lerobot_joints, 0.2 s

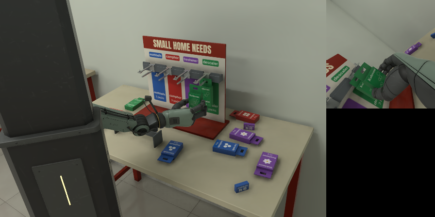R joints 71 -7 64 22 34 72, 240 -494 929, 70 -71 0, -71 -70 -1, 52, tips 20 19 149, 31 90 150, 8 90 150, -13 52 67. Torso joints 819. Base. Camera -857 -204 1522, 87 -12 -47, -18 -98 -9
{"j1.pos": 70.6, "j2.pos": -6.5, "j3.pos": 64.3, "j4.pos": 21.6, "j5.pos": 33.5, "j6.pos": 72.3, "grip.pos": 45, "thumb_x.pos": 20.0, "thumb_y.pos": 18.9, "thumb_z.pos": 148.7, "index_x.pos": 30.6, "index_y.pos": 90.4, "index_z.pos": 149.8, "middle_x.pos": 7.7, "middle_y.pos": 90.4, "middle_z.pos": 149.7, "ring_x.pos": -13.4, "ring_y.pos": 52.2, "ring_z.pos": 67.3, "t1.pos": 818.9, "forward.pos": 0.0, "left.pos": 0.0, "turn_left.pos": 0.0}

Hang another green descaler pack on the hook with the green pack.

{"j1.pos": 70.1, "j2.pos": -5.9, "j3.pos": 63.8, "j4.pos": 22.5, "j5.pos": 33.4, "j6.pos": 71.5, "grip.pos": 33, "thumb_x.pos": 20.0, "thumb_y.pos": 34.9, "thumb_z.pos": 145.7, "index_x.pos": 30.1, "index_y.pos": 83.2, "index_z.pos": 148.8, "middle_x.pos": 8.1, "middle_y.pos": 82.3, "middle_z.pos": 147.8, "ring_x.pos": -13.4, "ring_y.pos": 52.3, "ring_z.pos": 67.3, "t1.pos": 818.9, "forward.pos": 0.0, "left.pos": 0.0, "turn_left.pos": 0.0}
